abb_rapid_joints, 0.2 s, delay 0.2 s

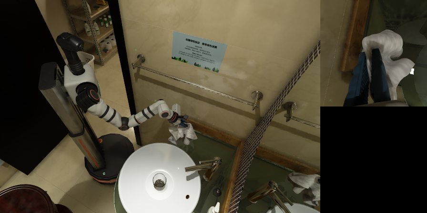R joints 30 15 89 4 -77 -159, 595 -340 207, 66 -19 -73, -36 -93 -8, 9. Torso joints 810. Camera 239 -904 1180, 20 60 -77, 95 -31 0
MoveAbsJ [30.0,14.9,88.8,3.8,-77.0,-159.2], vmax, fine, tool0;
g_MoveTo 8.9;
Set_torso [810.5];

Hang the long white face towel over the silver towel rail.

MoveAbsJ [32.2,14.7,73.7,2.7,-63.8,-159.7], vmax, fine, tool0;
g_MoveTo 0.0;
